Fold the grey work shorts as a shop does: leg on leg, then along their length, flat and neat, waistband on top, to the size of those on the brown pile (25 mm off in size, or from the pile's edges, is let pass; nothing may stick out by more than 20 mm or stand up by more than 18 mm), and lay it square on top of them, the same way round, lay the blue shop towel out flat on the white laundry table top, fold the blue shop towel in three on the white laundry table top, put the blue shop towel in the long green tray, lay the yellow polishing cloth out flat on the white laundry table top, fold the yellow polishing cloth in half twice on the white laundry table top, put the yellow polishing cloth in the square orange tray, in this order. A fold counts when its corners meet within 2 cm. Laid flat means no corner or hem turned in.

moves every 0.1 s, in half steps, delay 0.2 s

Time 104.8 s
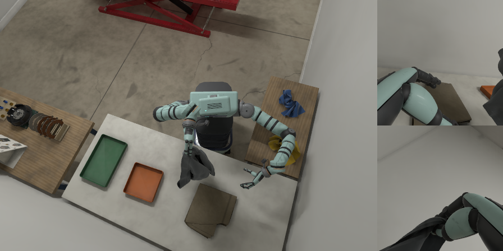C568 R476733305488557419492418444000t512534605i518540605m503540605e432775376 L547827290417551523527500596080t513508604i517416606m503413605e626840357

R499496488 L471514516490486501500t500487501i500502500m500503500
R497496488498500500500 L471514516492486502500t500501500i500497499m500502500
R499496488 L471512514492486504500t500495500i500498499m500503500
R499496488 L471510514490486503500t500506499i501492498m500501500
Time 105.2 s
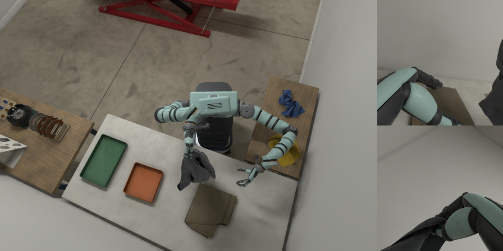C568 R476732302488556418492417444000t512534605i518540605m503540605e434776374 L541831293415551509515508599065t513498606i517422607m503417605e630839361

R499498488498500500500 L469510514490486501500t500501499i500493498m500501500
R501498488e504500494 L471510514490486501500t500505499i500496498m500499500
R501496488 L471512516490486501500i500498499
R501494490498498500500 L471514518490486501500i500498499
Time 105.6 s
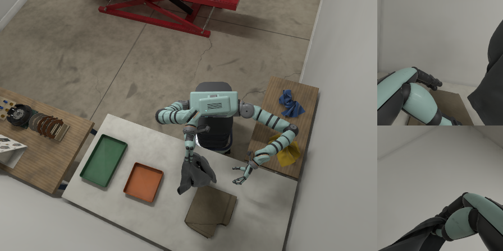C568 R476732298488555418492417445000t512534605i518540605m503540605e435777372 L535834295413550496504515599069t513501605i517419607m503418605e631837363

R499498488 L469514518492486504500
R499498488498500500500 L469512516492484504500i501497498
R499496488 L471512514490484501500i501497498
R499494488498500500500 L471512514490486501500i500496498
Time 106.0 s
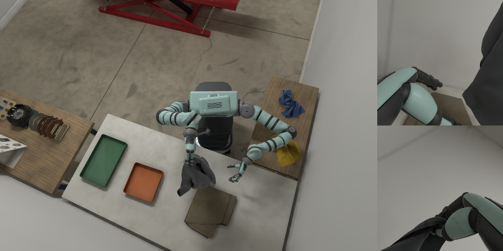C568 R477732294488555417493416446000t512534605i518540605m503540605e436777371 L528838298413547483493521597072t513503604i517421607m503417605e629842361

R499496490 L471512516490486503500i500496498
R499498490498500500500 L471512516490484503500i500496498
R499496488496500500500 L471512514490484501500
R499496486 L469512514490486501500
